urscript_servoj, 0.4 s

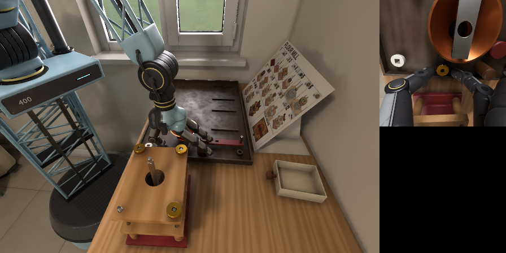R joints -12 36 5 120 -7 22 -9, 605 164 894, 4 2 -100, 86 52 4, 37, tips 0 -31 176, 30 124 157, 0 29 178, -30 124 157. Torso joints 555. Camera 912 -141 1364, -46 60 -66, 81 59 -3
servoj([-0.2098, 0.6317, 0.0926, 2.0893, -0.1195, 0.3840, -0.1495])
rq_move(193)
set_thumb([0.000, -0.031, 0.176])
set_index([0.030, 0.124, 0.157])
set_middle([0.000, 0.029, 0.178])
set_ring([-0.030, 0.124, 0.157])
set_torso([0.555])

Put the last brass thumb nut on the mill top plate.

servoj([-0.2140, 0.6489, 0.0888, 2.0852, -0.1216, 0.3700, -0.1467])
rq_move(194)
set_index([0.030, 0.124, 0.158])
